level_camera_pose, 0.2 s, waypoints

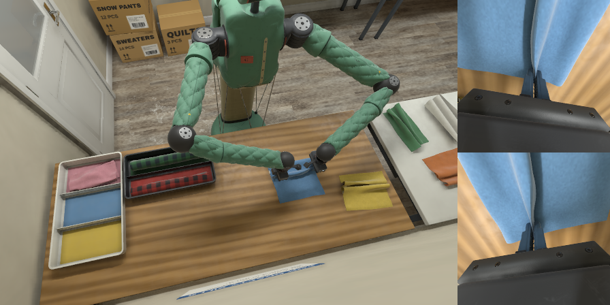R 277 1248 449, 0 100 -1, 21 -1 -98, 4. L 480 1248 495, 1 100 0, -21 0 98, 4. Base. Camera 1272, 1 90 43, 100 -1 0
R569812362500600499521499402004 L620812374501600500479500598004 B500500500

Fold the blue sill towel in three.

R569810363500600497521497402004 L620810375501600498479502598004
